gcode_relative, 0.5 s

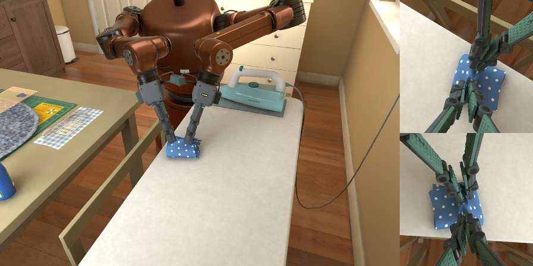R 823 234 754, 16 39 -91, 89 33 30, 2. L 811 293 756, 34 -20 -92, -90 -34 -26, 7. Camera 1494 565 1302, -77 -27 -59, -33 94 0

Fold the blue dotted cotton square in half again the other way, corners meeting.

T1 G91 G1 X-12.6 Y2.5 Z-20.7 A-1.3 B3.1 C5.2 S0.0
T2 G91 G1 X-14.6 Y2.2 Z-14.5 A-1.9 B5.6 C5.1 S4.4
